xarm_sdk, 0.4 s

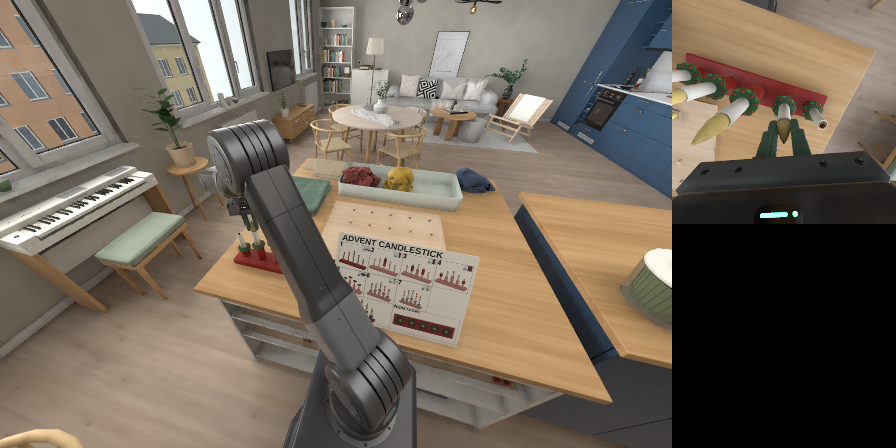R 447 485 207, 0 -1 -100, -37 93 -1, 17. Base. Head 15 40. Camera -86 24 755, 74 19 -65, 25 -97 0
arm.set_servo_cartesian([447.3, 484.6, 206.9, -179.7, -0.3, -158.6])
arm.set_gripper_position(135)
base.move(0.0, 0.0, 0.0)
head.move(14.7, 40.1)

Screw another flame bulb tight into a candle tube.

arm.set_servo_cartesian([447.2, 485.3, 206.9, -179.8, -0.3, -208.1])
arm.set_gripper_position(115)
base.move(-0.1, 0.0, 0.0)
head.move(14.5, 40.1)
